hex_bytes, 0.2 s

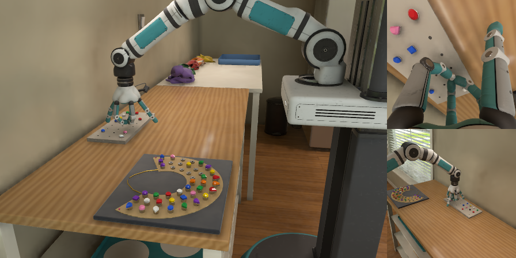R -252 402 1174, 0 100 0, -10 0 -100, 10, tips 0 -12 132, 99 -32 141, 8 11 132, -8 10 132, -93 -30 143. Base. Camera 444, 0 34 94, 100 1 0

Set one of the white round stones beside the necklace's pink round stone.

8998CC77F801804753FFF80080080080080080080080080080080080081A80980A800800800
